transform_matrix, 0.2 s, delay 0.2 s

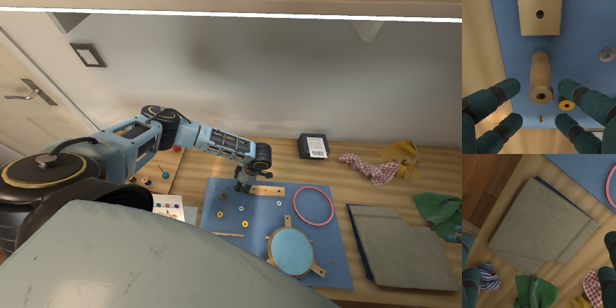R 378 -441 332, 0 0 -100, 50 87 1, 112, tips 19 -66 131, 19 66 131, -19 66 131, -19 -66 131. L 388 141 82, -10 24 -97, -92 -39 0, 32, tips 18 24 130, 19 -24 130, -19 -23 130, -19 24 130. Base. Head 29 57. Camera 114 32 761, 47 26 -84, 48 -88 0
right matrix: -0.868 0.497 0.004 0.378 0.497 0.868 0.004 -0.441 -0.001 0.005 -1.000 0.332; gripper: 0.112; thumb: 0.019 -0.066 0.131; index: 0.019 0.066 0.131; middle: -0.019 0.066 0.131; ring: -0.019 -0.066 0.131
left matrix: 0.373 -0.922 -0.104 0.388 -0.890 -0.387 0.240 0.141 -0.261 0.003 -0.965 0.082; gripper: 0.032; thumb: 0.018 0.024 0.130; index: 0.019 -0.024 0.130; middle: -0.019 -0.023 0.130; ring: -0.019 0.024 0.130
base: 0.000 0.000 0.000
head: 0.500 1.000

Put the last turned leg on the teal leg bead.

right matrix: -0.868 0.497 0.005 0.378 0.497 0.868 0.004 -0.441 -0.002 0.006 -1.000 0.332
left matrix: 0.373 -0.922 -0.101 0.386 -0.891 -0.386 0.238 0.147 -0.259 0.001 -0.966 0.054; gripper: 0.028; thumb: 0.018 0.023 0.132; index: 0.019 -0.023 0.132; middle: -0.019 -0.024 0.131; ring: -0.019 0.024 0.131
head: 0.499 0.998
